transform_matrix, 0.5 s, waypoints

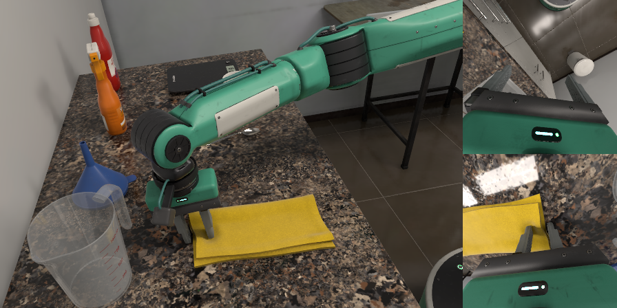R 663 -650 15, -8 8 -99, 66 -75 -11, 31. L 564 -109 271, 0 0 -100, 0 100 0, 110. Camera 977 -306 532, -62 -50 -61, -57 81 -8
right matrix: 0.751 0.655 -0.077 0.663 0.660 -0.747 0.081 -0.650 -0.004 -0.112 -0.994 0.015; gripper: 0.031
left matrix: -1.000 0.000 -0.002 0.564 0.000 1.000 0.002 -0.109 0.002 0.002 -1.000 0.271; gripper: 0.110

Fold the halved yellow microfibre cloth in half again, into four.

right matrix: 0.753 0.654 -0.077 0.651 0.658 -0.749 0.074 -0.637 -0.009 -0.107 -0.994 0.014; gripper: 0.005
left matrix: -1.000 0.000 -0.001 0.565 0.000 1.000 0.001 -0.109 0.001 0.001 -1.000 0.271
